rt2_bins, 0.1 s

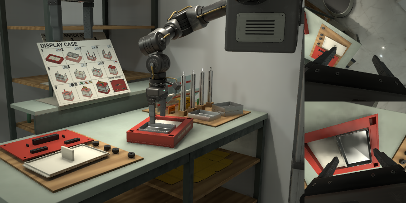R 440 -127 91, 0 0 -100, -2 100 0, 106. L 432 421 427, 0 0 -100, 0 100 0, 110. Base. Camera -50 1121 454, 37 -90 -22, -92 -38 0

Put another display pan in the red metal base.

0 125 115 132 129 128 125 8 128 128 128 128 128 128 0 128 128 128
